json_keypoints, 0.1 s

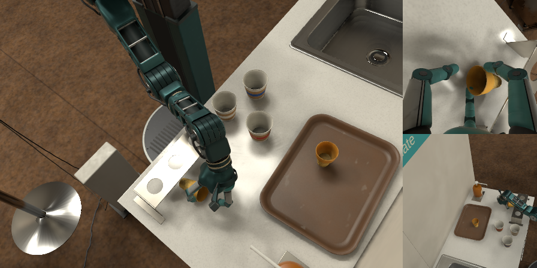R 327 549 949, 37 -21 -91, -3 -98 22, 56, tips 0 -32 151, 33 19 152, -33 19 152. Camera 467 841 1830, -28 -42 -86, -63 76 -17
{"arm": {"points": [283.3, 574.7, 1057.4, 328.4, 586.0, 940.5, 326.1, 512.0, 957.0], "thumb": [0.0, -32.5, 150.9], "index": [33.0, 19.1, 152.0], "middle": [-33.0, 19.1, 152.0]}}

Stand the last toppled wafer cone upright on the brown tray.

{"arm": {"points": [280.6, 594.4, 1069.3, 325.5, 598.7, 954.0, 323.8, 539.2, 967.1], "thumb": [0.0, -32.6, 150.7], "index": [27.1, 15.7, 150.5], "middle": [-27.1, 15.7, 150.5]}}
